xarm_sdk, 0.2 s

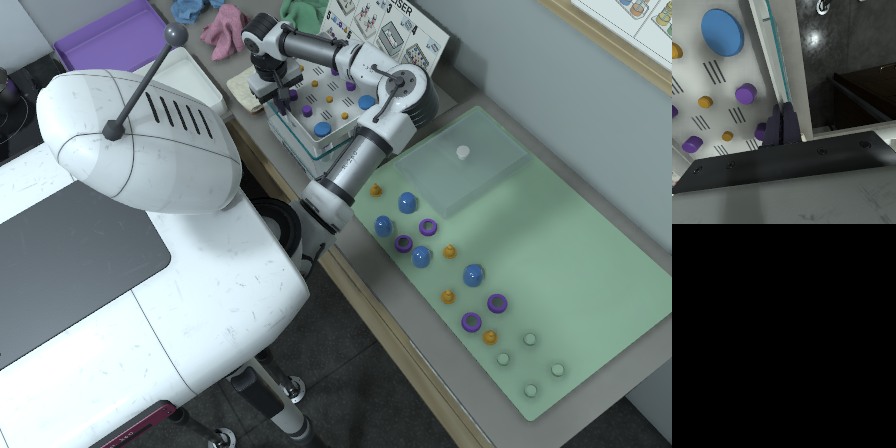R 476 416 215, 0 0 -100, -100 -1 0, 2. Base. Camera 175 -487 1261, 19 47 -86, 83 -55 -12
arm.set_servo_cartesian([475.7, 416.4, 214.9, 179.9, 0.1, -89.6])
arm.set_gripper_position(19)
base.move(0.0, 0.0, 0.0)

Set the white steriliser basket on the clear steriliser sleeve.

arm.set_servo_cartesian([469.4, 427.5, 205.9, 180.3, 0.4, -89.6])
arm.set_gripper_position(0)
base.move(-0.1, 0.0, 0.0)
